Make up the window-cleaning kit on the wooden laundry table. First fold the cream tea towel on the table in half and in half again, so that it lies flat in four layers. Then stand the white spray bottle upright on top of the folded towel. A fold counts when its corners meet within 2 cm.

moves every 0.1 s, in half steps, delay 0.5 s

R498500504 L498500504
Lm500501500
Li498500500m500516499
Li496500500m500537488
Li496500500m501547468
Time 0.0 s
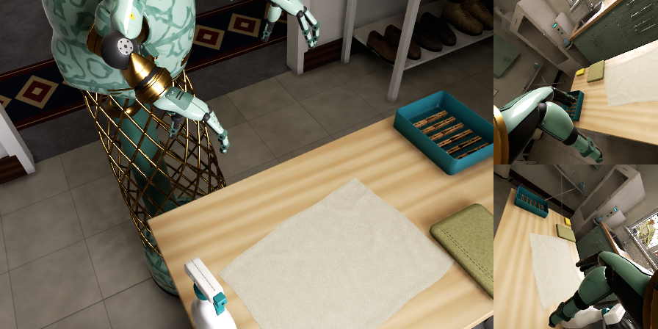C547 R467630387500600500595500469081t513490603i518589604m503590605e450560438 L511621447500600500405500531081t513510603i518411604m503411605e483567511

Li497500500m502537463
Lm501517472
hold
Lm500502494
Lm500500496
Rm500499500
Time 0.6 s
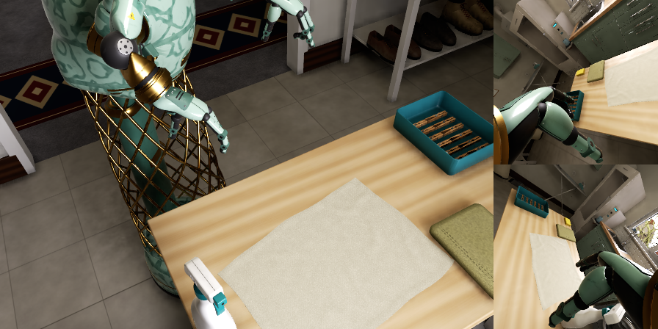C547 R467630387500600500595500469081t513490603i518589604m503590605e450560438 L511621447500600500405500531063t513510603i514411604m504459578e483567511

Ri498500500m500484499
Ri496500500m500463488
Ri496500500m501452468
Ri497500500m502463463
Rm501483472
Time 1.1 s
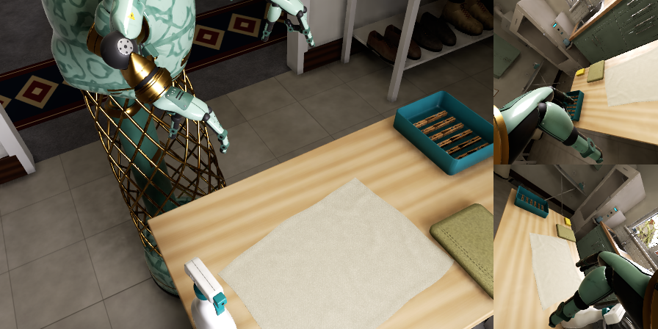C547 R467630387500600500595500469081t513490603i518589604m503589605e450560438 L511621447500600500405500531061t513511603i513411604m505463563e483567511

Rm501496487
Rm500499494
Rt500501500m500500496 Lt500499500
R518498504500488500500t500503501i500497501 L501492514t500497501i500503501
R550500507500472500500t500511503i500489503m500500497 L505480531t500488503i500511503m501500498
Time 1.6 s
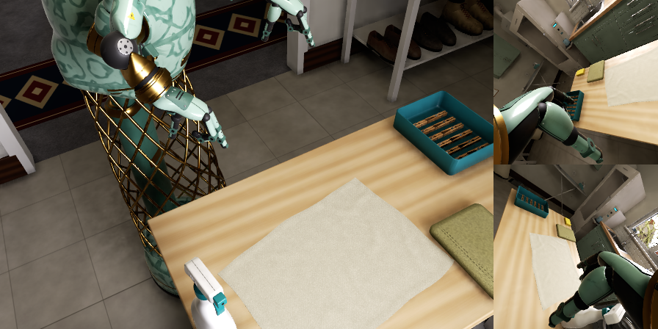C547 R467630387500600500595500469061t513490603i513589604m505537570e450560438 L511621447500600500405500531061t513511603i513411604m505463563e483567511

R573504510498458500500t500505501i500499500m500500499 L509474545t500495501i500501500m501500500
R587510511498450498500t500501500i500499500 L513474554t500499500i500501500
R590518509500448498500t500501500i500499500 L510480555t499500500i500501500
R588528509500448498500t500507501i500490502m500500499 L508490555t500501499i500502500
R584538509500450498500t500503501i500495501m501500500 L509502551t500497501i500504501
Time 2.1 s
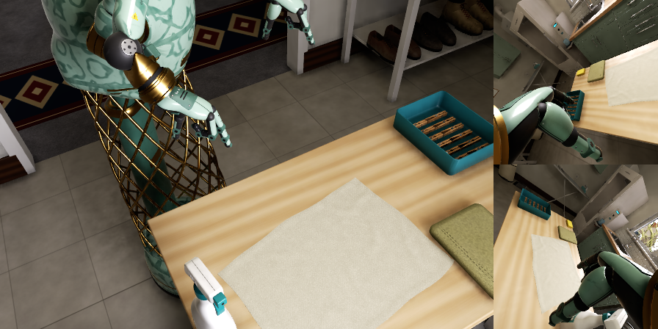C547 R472630387500600500598500479056t513493604i513585605m505537562e451561437 L511618450500600500405500531056t513507604i513415605m505463562e483566514

R580546508498452498500t500511501i500488501m500500499 L507512547t501489502i500511502m500500498
R571550509498458498500t500498500i500502500m500500501 L505518545t500499500i499502500m499500500
R561550510500464498500t500511501i500490501m500500499 L506520541t500488501i500512501m499500499
R554544507500468498500t500496498i500505498m500500501 L505522535t500504498i500497498m500500501
R546538507498472498500 L505518529t500502499i500496499
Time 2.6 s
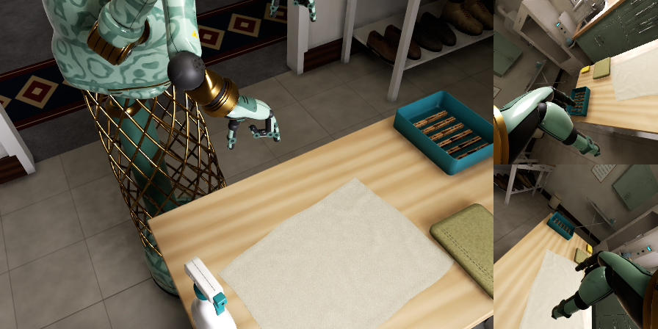C547 R499638389499600500595501531045t513500606i513577607m505537561e460570426 L515615465500600500405500531050t513503605i513419606m506463563e484564528

R528526505498482498500t500494498 L502512520t500492500i500508500m500500499
Rt500505500i500494500m500500499 Lt500502500i500499500m500500501
R498500504t500499500i500501500m500500501 Lt500493500i500509500m500500499
Rm500500501 Lt500506499i500492499m500500501
R498500504m500500501 Li500494499
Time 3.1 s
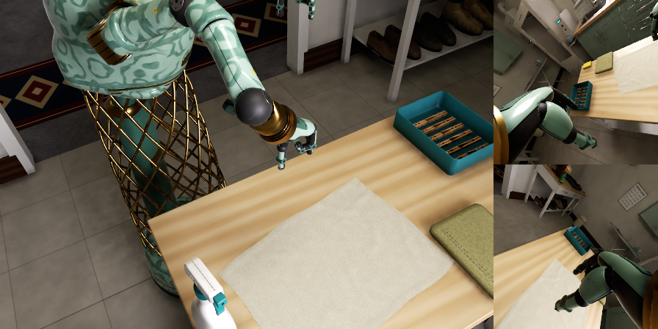C547 R514650390499600500581501559043t513502605i513577606m505537562e468586417 L517620474500600500405500531043t513499605i513423606m505463562e486565536

hold
hold
L499502506
hold
hold
